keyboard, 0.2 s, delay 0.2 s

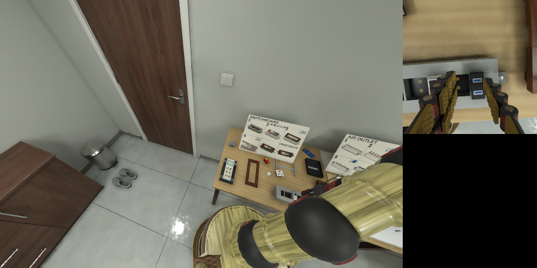R 650 877 225, 5 99 11, 93 0 -36, 40. Base. Camera 1743, 0 77 64, 100 0 0

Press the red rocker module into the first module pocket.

> a20 r2 w42 k1 e7 z27
